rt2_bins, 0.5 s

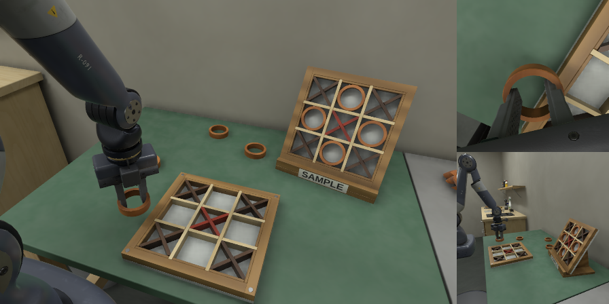R 360 17 72, 4 6 -100, 71 -70 -1, 30. Base. Camera -3 -307 506, 78 25 -57, 32 -95 2

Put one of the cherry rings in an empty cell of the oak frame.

0 154 69 116 136 119 128 179 128 128 128
